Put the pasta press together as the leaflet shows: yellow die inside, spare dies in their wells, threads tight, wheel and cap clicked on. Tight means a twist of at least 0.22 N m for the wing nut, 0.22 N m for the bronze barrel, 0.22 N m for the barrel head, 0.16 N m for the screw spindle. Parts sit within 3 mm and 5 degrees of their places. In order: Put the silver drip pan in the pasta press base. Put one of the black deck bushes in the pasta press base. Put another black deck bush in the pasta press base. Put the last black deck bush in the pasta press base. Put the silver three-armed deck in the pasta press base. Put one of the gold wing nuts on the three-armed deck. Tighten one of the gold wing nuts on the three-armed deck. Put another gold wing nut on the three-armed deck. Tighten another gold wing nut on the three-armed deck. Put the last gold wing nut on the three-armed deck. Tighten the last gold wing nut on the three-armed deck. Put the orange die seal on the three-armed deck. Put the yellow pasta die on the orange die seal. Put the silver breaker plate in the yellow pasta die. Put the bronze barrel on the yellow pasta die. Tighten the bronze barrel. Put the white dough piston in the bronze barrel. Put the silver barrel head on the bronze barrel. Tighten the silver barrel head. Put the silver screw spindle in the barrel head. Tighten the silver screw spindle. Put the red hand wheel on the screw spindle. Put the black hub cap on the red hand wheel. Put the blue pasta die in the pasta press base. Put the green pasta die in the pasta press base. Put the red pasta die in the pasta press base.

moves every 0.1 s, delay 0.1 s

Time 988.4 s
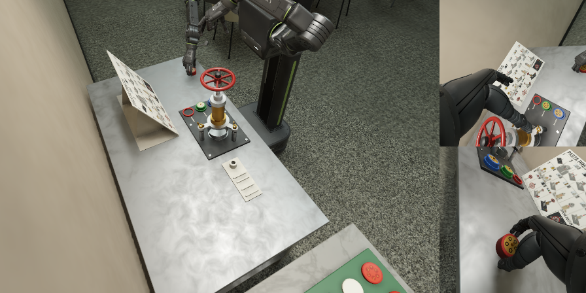C554 R459726556501600500471500404054t513506605i520572605m505573605r491534555l482533550e464654648 L494629484499600500600501505081t513511603i520411605m505410605r492466556l482467550e578610447

Rt500509500i500495500m500495500
Rt500501500i500499500m500499499
Rt501509499i499497499m500496498r500500499l500500499
Rt501517497i499492499m500492498r500500497l500500498
Rt501520496i499491498m500491497
Rt501520496i499489498m500489497l501500498
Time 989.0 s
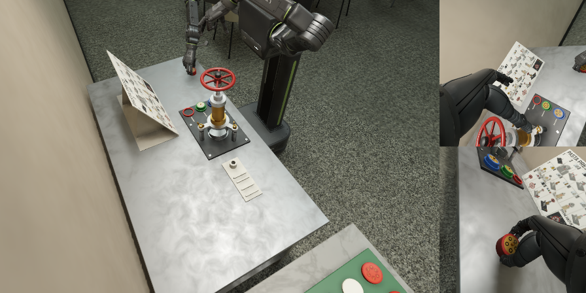C554 R459726556501600500471500404040t513512605i520565605m505565605r492534553l482533549e464654648 L494629484499600500600501505081t513511603i520411605m505410605r492466556l482467550e578610447

Rt501520496m500488497r500500498l501500498
Rr500500498
Rr500500498l500500498
hold
Rr500500498l500500498
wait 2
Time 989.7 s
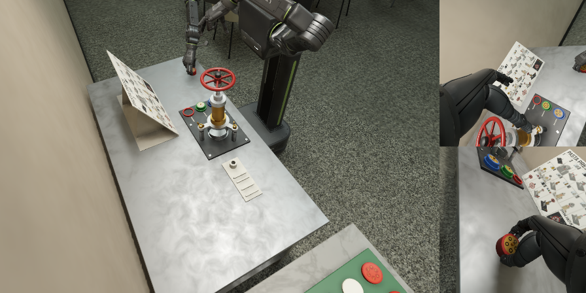C554 R459726556501600500471500404039t513513605i520564605m505564605r492534549l482533545e464654648 L494629484499600500600501505081t513511603i520411605m505410605r492466556l482467550e578610447

R500491500m500489498r500501498l500501499
R500481499
R500468496
R501461491
R502465477m500489497r500501499l500501499e489481482
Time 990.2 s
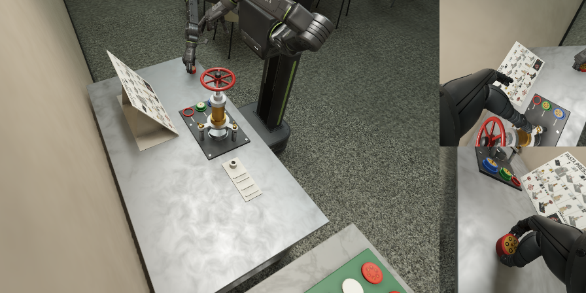C554 R459720555501600499471500404039t513513605i520564605m505564606r492535548l482534544e465651648 L494629484499600500600501505081t513511603i520411605m505410605r492466556l482467550e578610447

R502473463500499500500e480481464
R502484451
R502492444
R503495441
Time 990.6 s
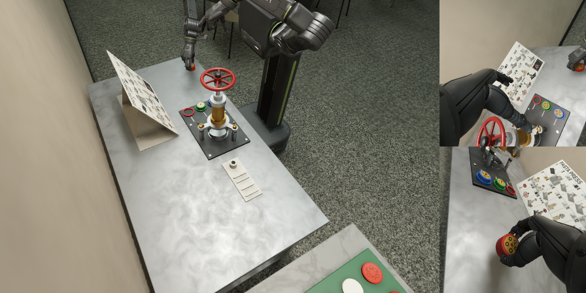C554 R459712544501600500472500404039t513513605i520564605m505564606r492536547l482535543e458646636 L494629484499600500600501506081t513511603i520411605m505410605r492466556l482467550e578610447

R503496439
R503496439e486496436
R502497439e490497437
R502497440e494498439
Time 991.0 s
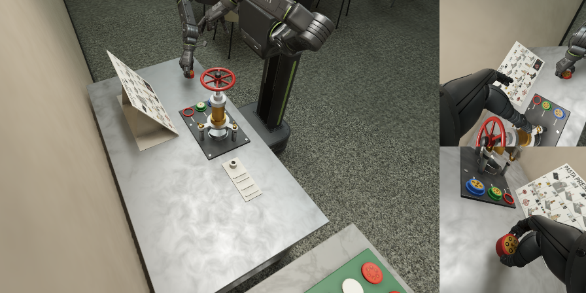C554 R459711525501600500472501404039t513513605i521564605m505564606r492536547l482535543e452645616 L494629484499600500600501505081t513511603i520411605m505410605r492466556l482467550e578610447

R503497441e498500440
R504497442e501501442
R505497442
R504496441
